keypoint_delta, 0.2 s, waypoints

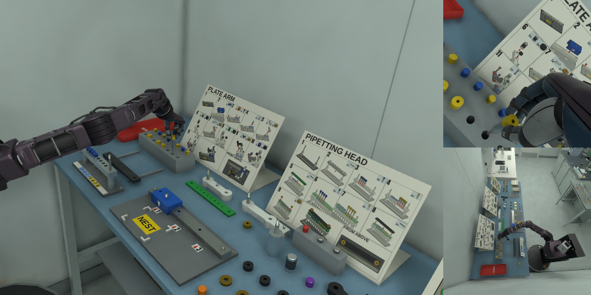R -137 663 1372, 0 100 0, 67 0 74, 10, tips 13 27 105, 21 50 106, 5 50 106, -8 34 50, -18 34 45. Base. Camera 800, 3 45 89, 100 -7 0

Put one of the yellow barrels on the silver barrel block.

R470496477507500508493500494t501508498i498496498m500497499r500501499l500500500 B500500501
